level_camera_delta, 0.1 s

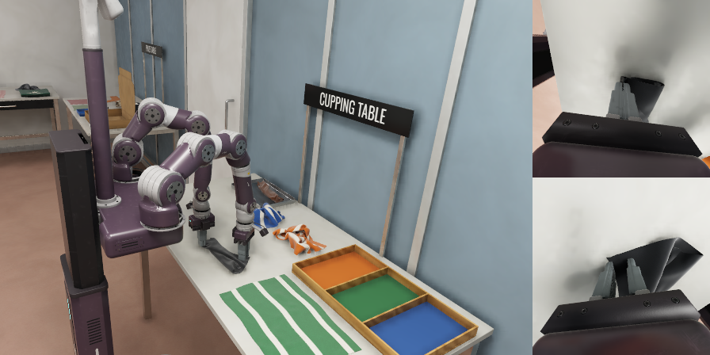R -40 870 1386, 0 100 0, -35 0 -94, 24. L -216 862 1457, 0 100 0, 85 0 53, 1. Base. Camera 885, 2 36 93, 100 -6 0

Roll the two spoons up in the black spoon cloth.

R500504500 L500500500500500500499 B500500500
